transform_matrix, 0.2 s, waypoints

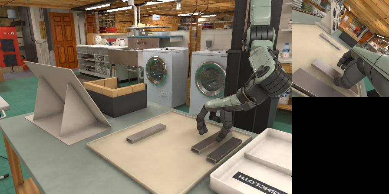R 575 -78 37, -5 -16 -99, -33 -93 17, 40, tips 19 28 149, 31 87 150, 8 87 150, -13 48 79. Base. Camera 1277 38 370, -85 -45 -28, -46 89 -2
matrix: 0.943 -0.328 -0.055 0.575 -0.333 -0.930 -0.157 -0.078 0.000 0.166 -0.986 0.037; gripper: 0.040; thumb: 0.019 0.028 0.149; index: 0.031 0.087 0.150; middle: 0.008 0.087 0.150; ring: -0.013 0.048 0.079
base: 0.000 0.000 0.000

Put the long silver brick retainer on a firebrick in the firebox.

matrix: 0.943 -0.332 -0.024 0.576 -0.333 -0.940 -0.070 -0.076 0.001 0.074 -0.997 0.027; gripper: 0.045; thumb: 0.019 0.023 0.149
